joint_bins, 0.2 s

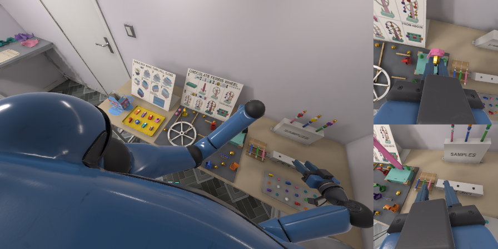R joints 47 1 119 51 -88 -53, 488 -396 218, 80 28 -53, 33 -94 0, 42. L joints -34 33 93 -19 -94 27, 627 -72 260, 58 -1 -81, -2 -100 0, 13. Torso joints 710. Base. Camera 94 30 823, 49 24 -84, 44 -90 0

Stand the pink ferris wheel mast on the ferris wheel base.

128 128 128 128 128 128 113 128 126 125 129 132 131 22 128 128 128 128
